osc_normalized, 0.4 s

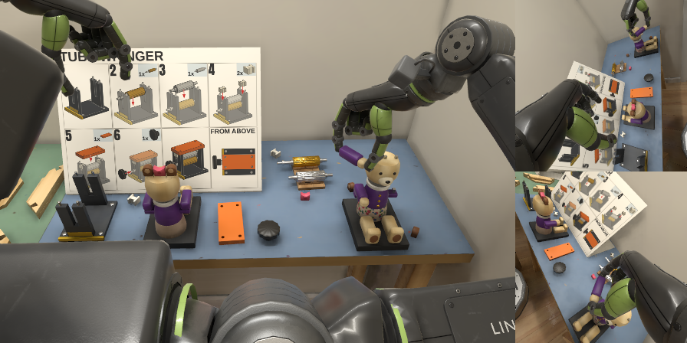R 374 -377 195, -10 13 -99, 82 57 -1, 31, tips 15 15 125, 16 76 125, 6 45 62, -10 42 56, -22 42 51. L 389 1 321, 0 0 -100, -57 82 0, 43, tips 15 -7 124, 15 -86 125, 6 -43 74, -10 -41 65, -21 -39 60. Camera -109 -205 546, 78 -3 -62, -4 -100 0

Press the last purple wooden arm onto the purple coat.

[-0.015, -0.318, 0.000, -0.047, -0.027, -0.377, 0.67, 0.000, 0.000, 0.000, 0.000, 0.000, 0.000, 0.000, 0.000, 0.000, 0.000, 0.000, 0.000, 0.000, 0.000, 0.000, 0.000, 0.000, 0.000, 0.000, 0.000, 0.000, 0.11, 0.000, 0.000, 0.000, 0.000, 0.000, 0.000, 0.000, 0.000, 0.000, 0.000, 0.000, 0.000, 0.000, 0.000, 0.000]
